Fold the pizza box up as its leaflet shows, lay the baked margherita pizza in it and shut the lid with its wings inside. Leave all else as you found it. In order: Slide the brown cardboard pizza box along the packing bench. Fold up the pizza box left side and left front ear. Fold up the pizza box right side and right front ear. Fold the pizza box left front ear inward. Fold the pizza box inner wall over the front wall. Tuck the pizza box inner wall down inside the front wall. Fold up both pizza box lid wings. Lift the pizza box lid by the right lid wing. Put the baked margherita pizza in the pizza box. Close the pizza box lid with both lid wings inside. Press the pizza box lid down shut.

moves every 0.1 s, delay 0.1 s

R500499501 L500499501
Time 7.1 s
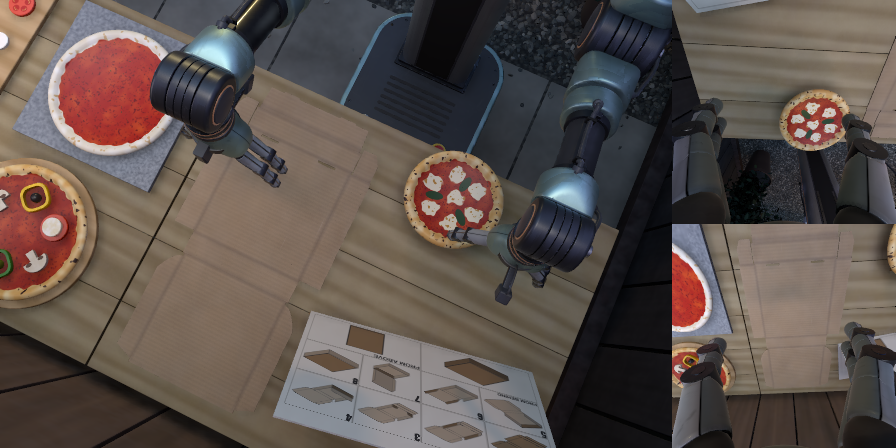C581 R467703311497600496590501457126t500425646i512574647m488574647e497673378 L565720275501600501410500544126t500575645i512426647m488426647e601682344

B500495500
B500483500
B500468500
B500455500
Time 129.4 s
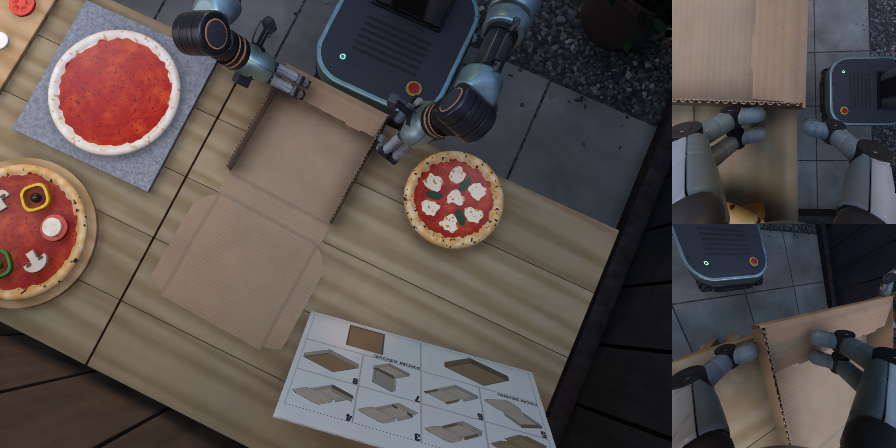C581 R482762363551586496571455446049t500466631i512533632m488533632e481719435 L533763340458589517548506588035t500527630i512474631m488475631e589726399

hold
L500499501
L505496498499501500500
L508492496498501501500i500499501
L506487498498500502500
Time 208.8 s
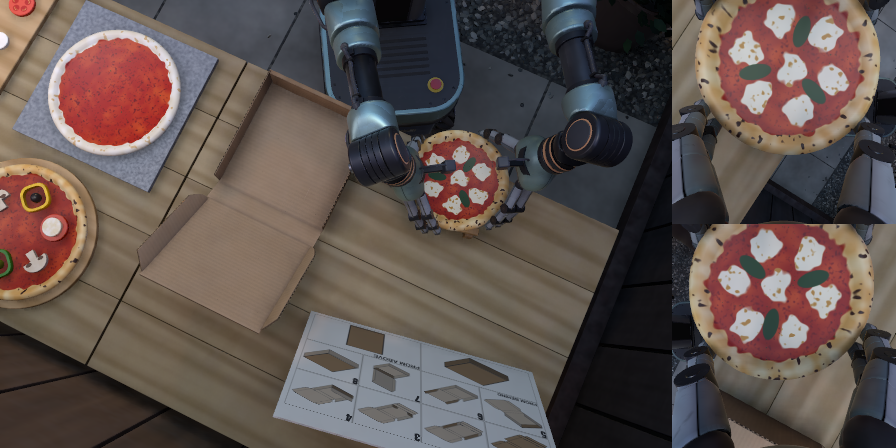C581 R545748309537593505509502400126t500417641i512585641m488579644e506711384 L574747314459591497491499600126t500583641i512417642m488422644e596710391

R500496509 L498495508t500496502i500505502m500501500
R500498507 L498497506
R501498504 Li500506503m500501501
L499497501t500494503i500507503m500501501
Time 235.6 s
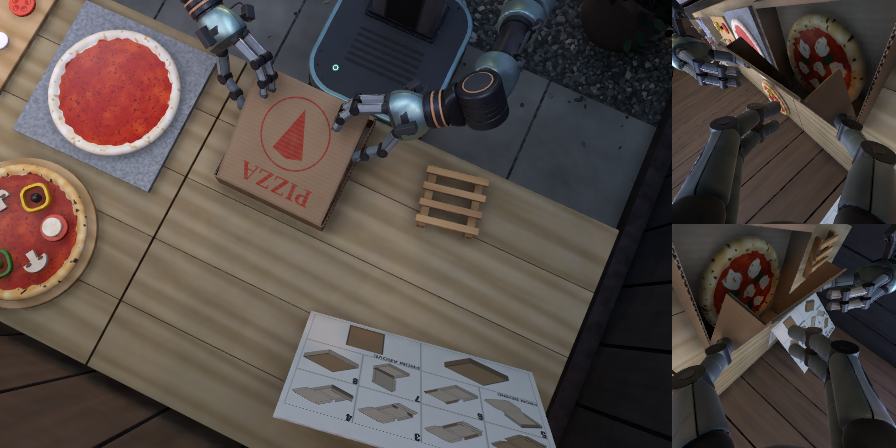C581 R471735350550541423568427505061t500434645i512512647m488512647e472729461 L512735328410543496538574445061t500566646i512489647m488488647e595729401

R507505500502497504500 L496505505498503497500
R508507500502496505500 L495507506497504495500
R508508500502496506500 L495508506497504495500
R508509500503496506500 L495509506497505494500
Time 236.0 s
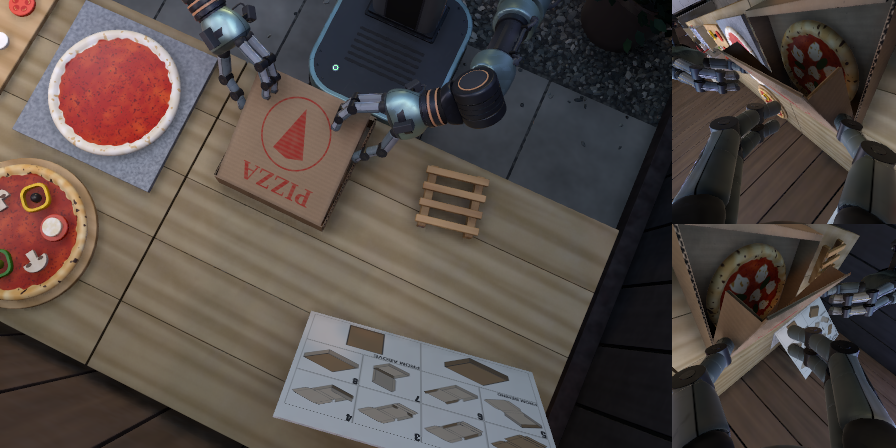C581 R472738351548547426573431504060t500434645i512512647m488511647e474729459 L512737329413548496541570441061t500567645i512489647m488488647e593729401

R509509500504495507500 L494510506496505493500
R509510500504495507500 L494510506496505493500
R508509500503496506500 L495509506497505494500
R508508500503496506500 L495508506498504494500
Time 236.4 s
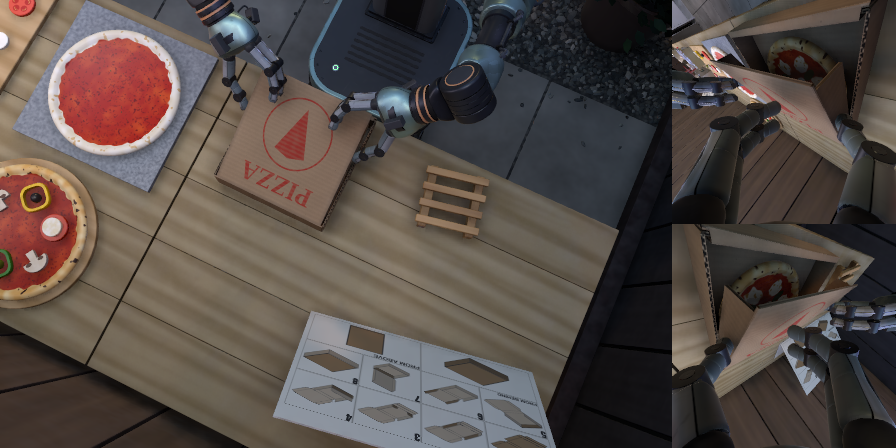C581 R474742351546556431580440504061t500434645i512512647m488511647e479729455 L511741331418557497545561435061t500567645i512489647m488488647e587729403

R507507500503496505500 L495507505498504495500
R503504501501497502500 L498505503499503497500
R499502502 L501502500500502500500
R496502503 L504501499
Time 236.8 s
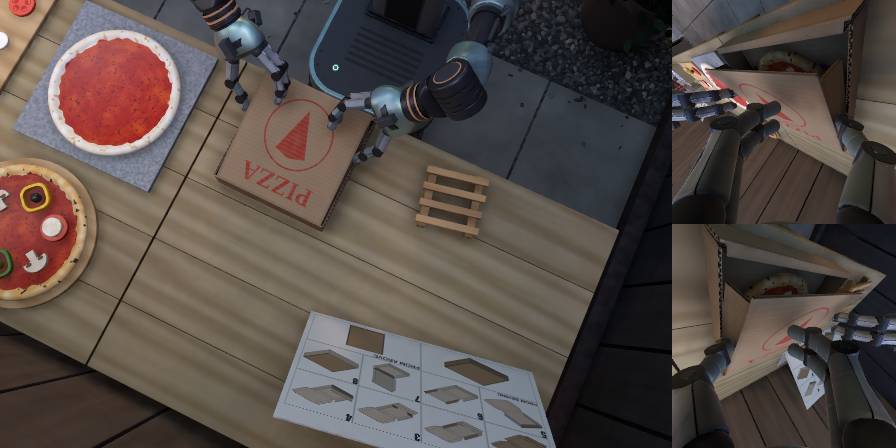C581 R475745352542564436586448505060t500434645i512512647m488511647e483729453 L510744332425566497549553431061t500567645i512489647m488488647e583729404

R495501504t500508502 L506502499
R494502504 L507503498
R494504504 L507504498
R495505503500499500500 L506505498
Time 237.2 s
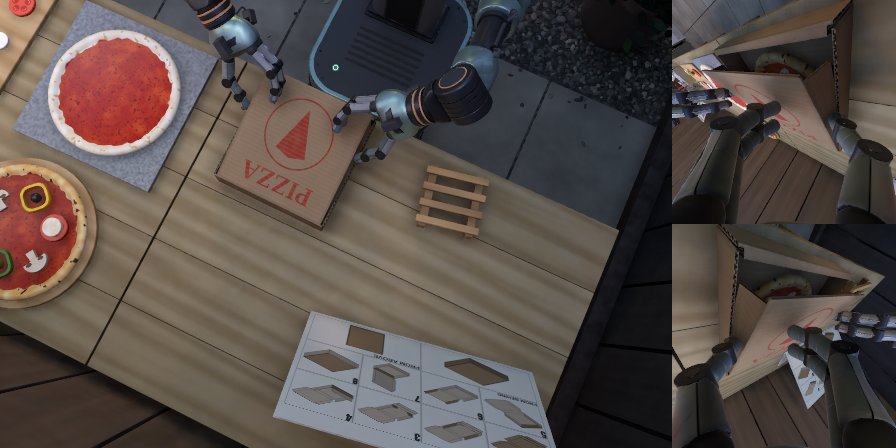C581 R473746353543563436585448505053t500441647i512512647m488511647e479729454 L512745331424565498548553430055t500560647i512489647m488488647e586729402

R496506502 L504506498
R497508501i500499500 L503508499i500502499
R499510501i500498500 L502509500i500503498
R500509501i500497499 L501509501i500504498
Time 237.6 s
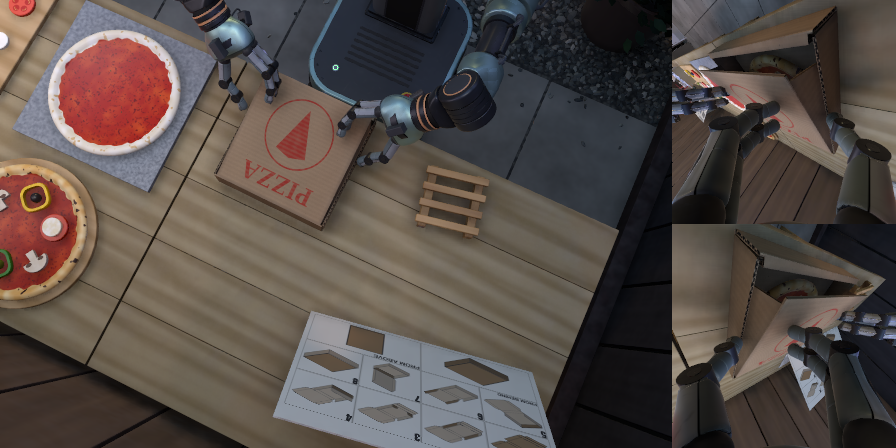C581 R471749354544563436585448506051t500443647i512512647m488511647e477729456 L514748329424565499547554430053t500558648i512487647m488488647e589729402

R500508501 L500508501
Ri500497498 Li500501500
L500500500i500500501
Li500498502
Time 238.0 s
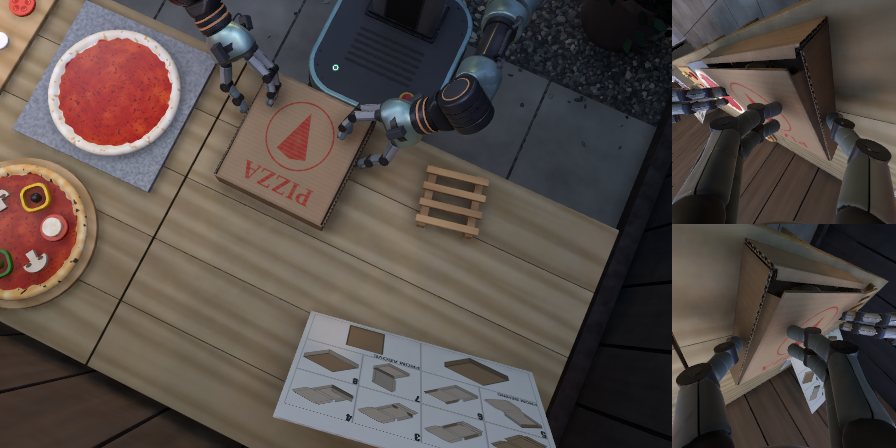C581 R470753354544563436585447506050t500443647i512511646m488511647e477729456 L515752329424565499547554430052t500558648i512490646m488488647e589729402

Ri500500501 Li500497502
Ri500501501
Ri500503502 Li500500499
R500500500i500504502 L500499500
R500500499i500503501 Li500501499
Ri500501500 L500500500
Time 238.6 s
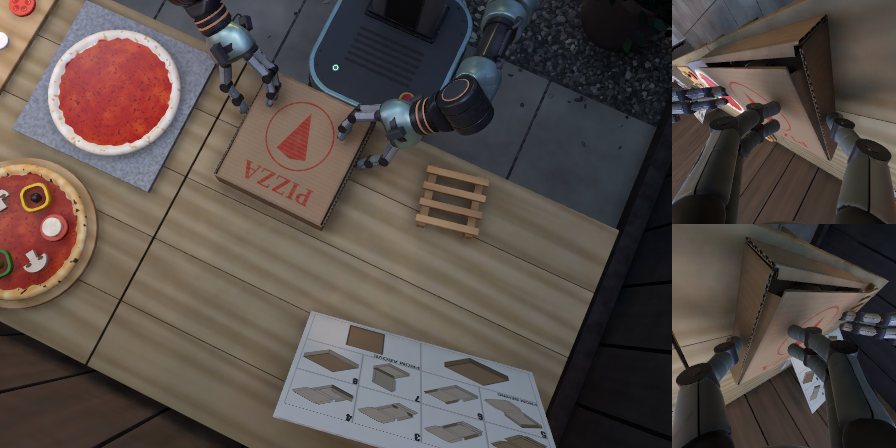C581 R470753353544563436585447506051t500443647i512513648m488511647e477729456 L515752329424565499547554430052t500558648i512488647m488488647e589729402

Ri500499499
Ri500498499
Li500501500
R500500501
R500501501 L501501500
R499503501 L501503500
R499504500i500498499 L501504499i500502499
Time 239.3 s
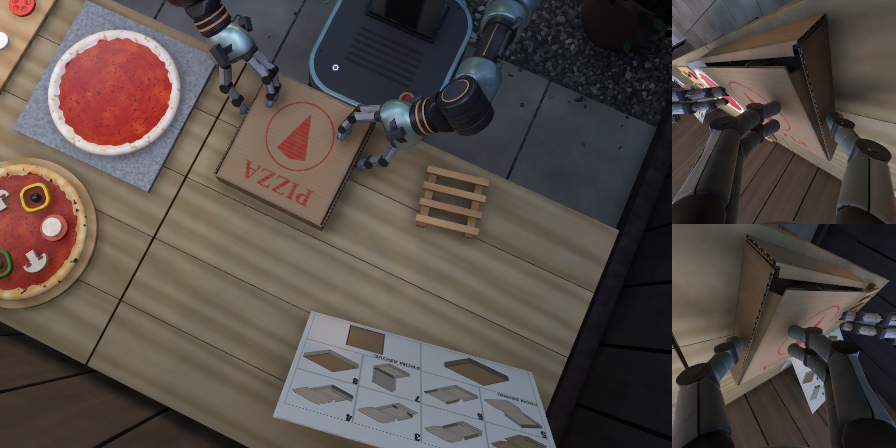C581 R470753353544563436585447506051t500443647i512512647m488511647e477729456 L515752329424565499547554430052t500558648i512488647m488488647e589729402

R499504500i500497499 L501504500
R500504501i500496499 L501504500i500503499
R500504501i500496499 L501504501
R500503501i500496499 L501503501
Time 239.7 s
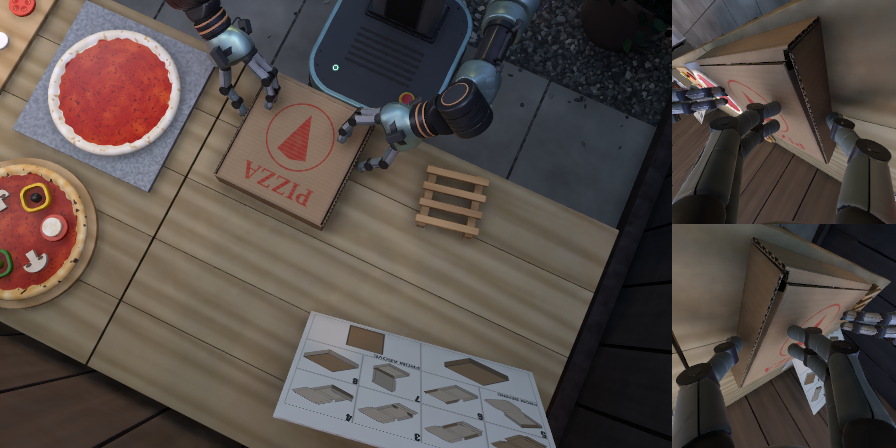C581 R470755353544563436585447506051t500443647i512511647m488511647e476729456 L515754328424565499547554430052t500558648i512489646m488488647e589729402

R500502501 Li500501500
Ri500497499 Li500499500
hold
Ri500498499 Li500498500
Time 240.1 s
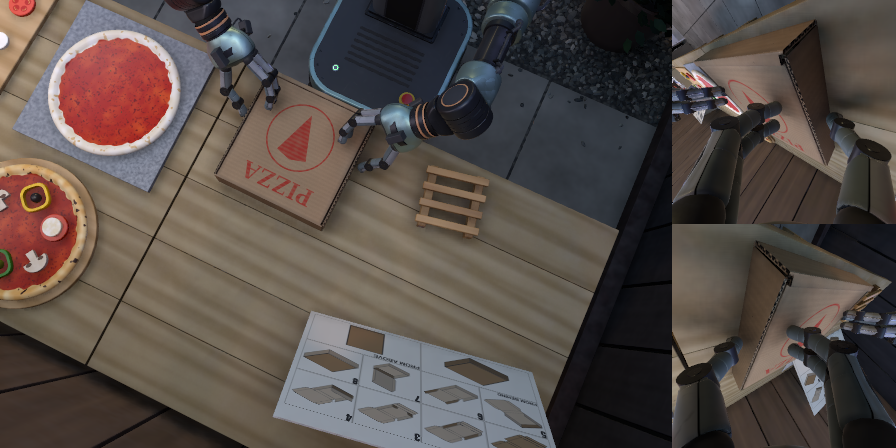C581 R470756353544563436585447506050t500443647i512511647m488511647e476729456 L515755328424565499547554430052t500558648i512490646m488488647e589729402

Li500498501
R500500501i500499499 Li500498501
R500498501 L500498501i500500501
R500497501i500499500 L500496501i500501500
R500496501 L500496500
R500495501i500501501 L501495500
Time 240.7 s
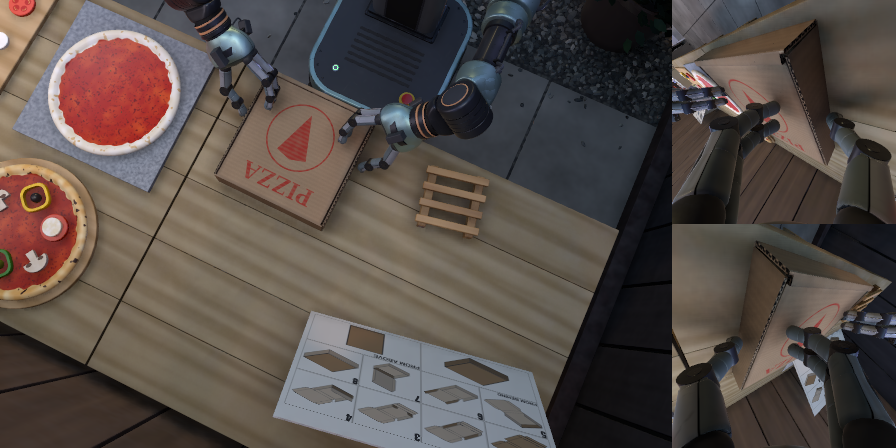C581 R469756353544563436585447506050t500443647i512510646m488511647e476729456 L515755328424565499547554430053t500558648i512488647m488488647e589729402

R499494501 L502494500
R499493501 L502493500
R498492502 L503492500
R498493502 L503494500
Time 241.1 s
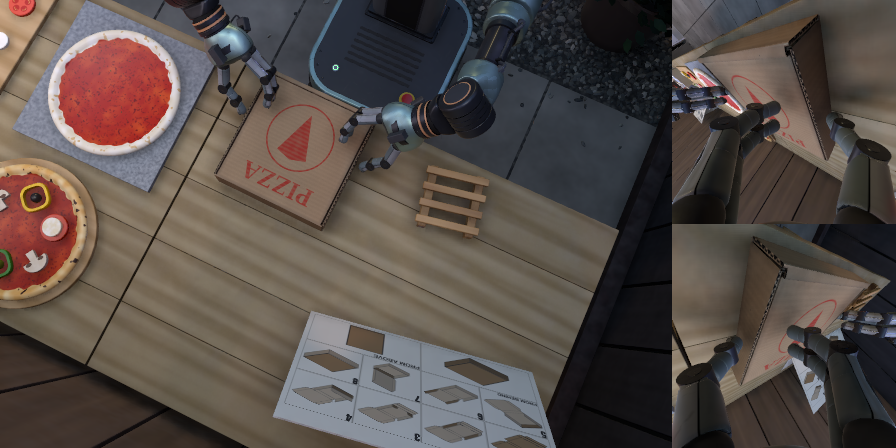C581 R469754353544563436585447506051t500443647i512511647m488511647e476729456 L515753328424565499547554430052t500558648i512488647m488488647e590729401

hold
L500498501
hold
hold
R497490502t500515498i500522500m500523500 L504490499t500484498i500478500m500477500
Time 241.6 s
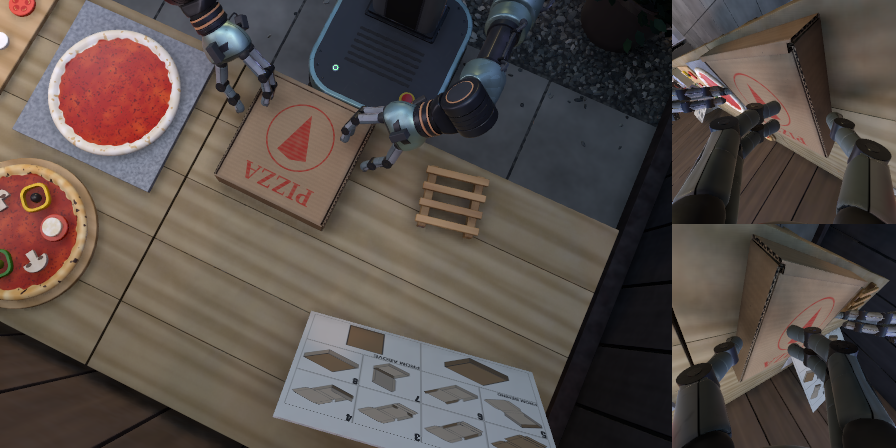C581 R468753354544563436585447506051t500443647i512511647m488511647e475729456 L516751328424565499547554430052t500558648i512488647m488488647e591729401

R494481504t500507498i500531501m500531501 L507481498t500492498i500469501m500469501
R492477505t500495498i500539500m500539500 L508478497t500504498i500461500m500461500
R492478506500501500500t500481499i500536499m500536499 L509479497500499500500t500519499i500463499m500463499
R492480506499502500500t500476499i500534498m500534498 L510480497499498501500t500525499i500466498m500471499
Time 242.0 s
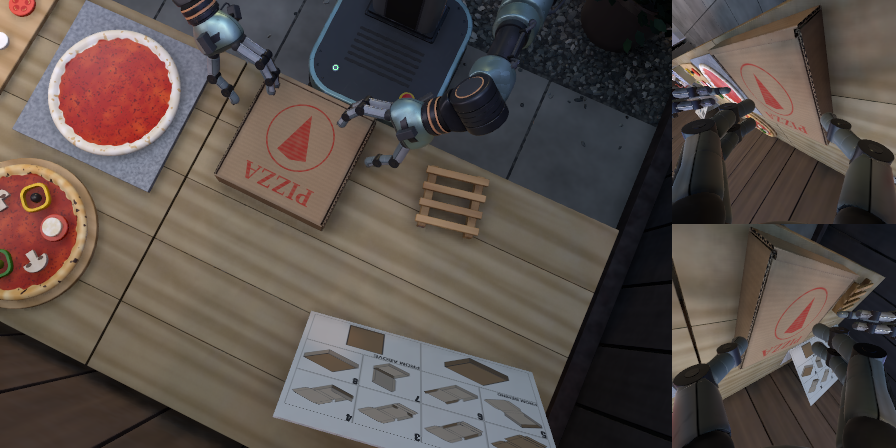C581 R466745355544563436585448506082t500447646i512545648m488546648e471728457 L519744327424565498548554430083t500554646i512454649m488454648e593728398

R492480507497503501500t500485501i500522499m500522499 L511480498498497502500t500515500
R492481509497504501500i500512499m500512499 L512481500498496501500m500488499
R492481511497504501500t500496500 L513481501498496501500t500504499
R492482512497504501500t500496499 L514482501497496502500
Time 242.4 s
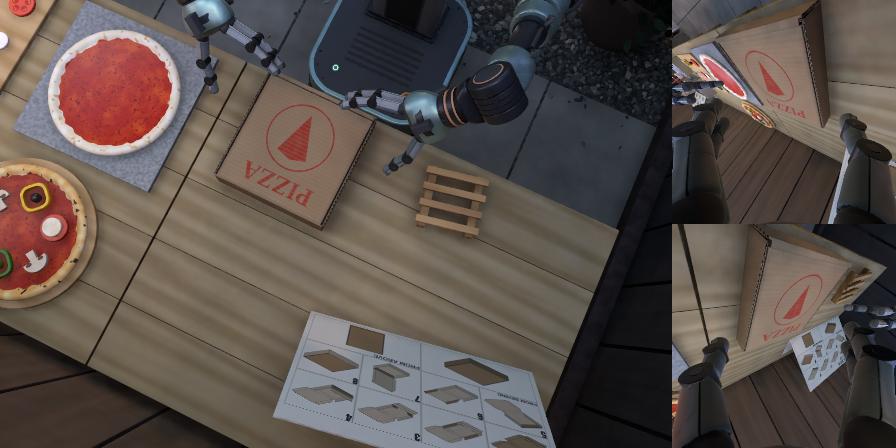C581 R462737358539562432586449503126t500428646i512574647m488574647e466728461 L524736326423564493550553432126t500573646i512426647m488428647e600727396

R493483513497504501500t500498499 L515482502497496502500t500502500
R493483515497504500500 L516482504498496502500
R492482516497504501500 L517482505498496502500
R493483517498504501500 L518484506497496501500
